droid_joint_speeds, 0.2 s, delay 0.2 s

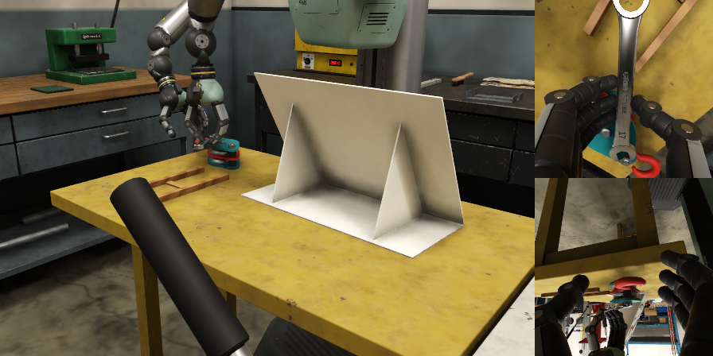R joints 78 76 -113 103 -45 31 -72, 378 -299 905, -11 67 -73, -99 -16 1, 79, tips 0 -49 145, 23 47 147, 0 48 146, -23 48 146. L joints 102 -10 -120 97 -65 9 -21, 408 -51 940, 1 14 -99, 81 -58 -8, 13, tips 0 16 144, 23 -15 146, 0 -14 146, -23 -14 146. Torso joints 829. Base. Camera 864 1139 1263, -44 -84 -32, -89 46 0

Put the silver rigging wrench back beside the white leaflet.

[0.00, 0.00, 0.00, 0.00, 0.00, 0.00, 0.00, 0.37, 0.000, 0.000, 0.000, 0.000, 0.000, 0.000, 0.000, 0.000, 0.000, 0.000, 0.000, 0.000, 0.00, 0.01, 0.00, 0.00, 0.00, 0.00, -0.01, 1.00, 0.000, 0.000, 0.000, 0.000, 0.000, 0.000, 0.000, 0.000, 0.000, 0.000, 0.000, 0.000, 0.000, 0.000, 0.000, 0.00]
